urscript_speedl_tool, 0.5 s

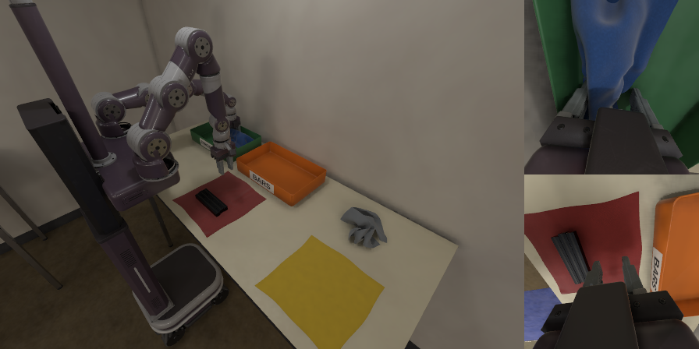R -174 644 856, -1 100 1, 72 0 69, 38. L -192 742 1303, 1 100 1, -73 1 -69, 72. Base. Camera 760, -2 62 78, 100 3 0

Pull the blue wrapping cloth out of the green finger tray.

speedl(in_tool([0.000, 0.000, 0.000, 0.00, 0.00, 0.00]), a=5) # right
rq_move(152) # right
speedl(in_tool([0.001, -0.005, 0.001, 0.00, 0.00, 0.00]), a=5) # left
rq_move(82) # left
set_base([0.000, 0.000, 0.000])
